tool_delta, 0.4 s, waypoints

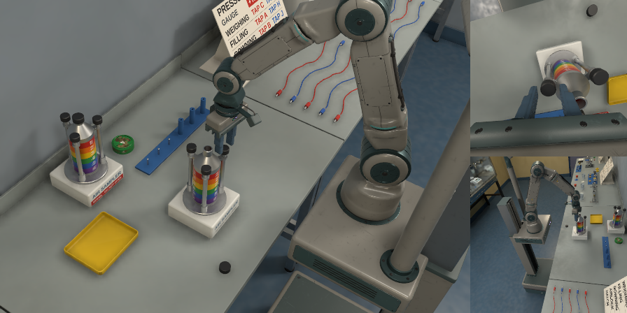R 54 997 1027, 0 100 0, -64 0 -77, 35. Base. Camera 1249, 6 71 70, 100 -8 0

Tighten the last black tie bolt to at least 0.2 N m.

R500500509500499459500 B500500500
